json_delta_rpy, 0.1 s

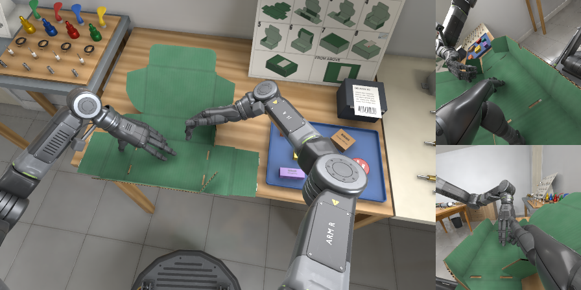R 486 -83 863, -63 43 -65, 36 90 25, 0, tips 56 104 74, 21 89 126, 4 88 125, -13 91 122, -32 96 107. L 473 108 810, -3 6 -100, 14 99 5, 96, tips 15 13 123, 23 -125 114, 5 -151 105, -14 -122 115, -32 -111 98. Base. Camera 134 -151 1528, 46 3 -89, 4 -100 -1

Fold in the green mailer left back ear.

{}
